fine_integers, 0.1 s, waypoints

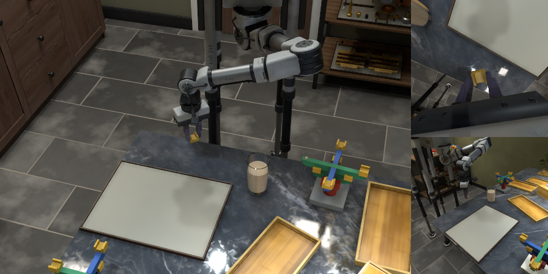R 559 -199 149, 0 0 -100, 44 -90 1, 29. Base. Camera 1881 -45 1358, -73 -6 -68, -5 100 -4
55881,-19937,14936,30568,7022,48,2941,0,0,0

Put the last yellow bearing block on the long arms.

55585,-16702,15570,30378,7988,-23,1961,-38,36,1
